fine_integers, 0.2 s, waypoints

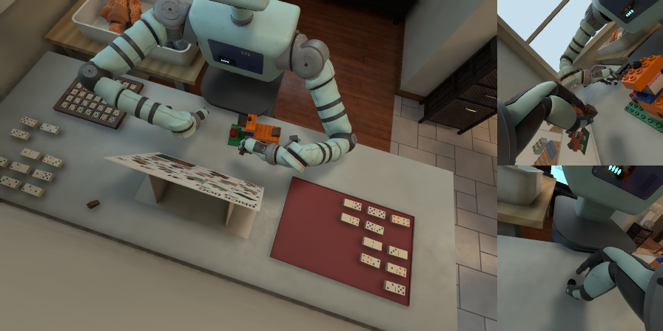R 297 -108 762, -23 -35 -91, -84 54 1, 15, tips 12 20 104, 13 59 105, 6 36 62. L 421 119 869, -10 -42 -90, 1 91 -42, 4, tips 15 -27 104, 15 -50 105, 6 -38 53. Base. Camera 777 199 1597, -39 -6 -92, -30 95 6
29668,-10820,76203,13201,-24092,2770,1518,1223,1994,10435,1257,5915,10533,571,3629,6164,42144,11945,86860,-533,-29757,6558,402,1504,-2737,10417,1498,-4995,10520,557,-3804,5293,0,0,0

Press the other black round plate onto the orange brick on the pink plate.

29669,-10885,76225,13247,-25448,1823,1545,1244,2005,10426,1257,5904,10538,569,3637,6183,42150,11921,86857,-531,-29764,6528,0,1652,-4243,9914,1625,-3448,9912,555,-3809,5288,3,-2,0
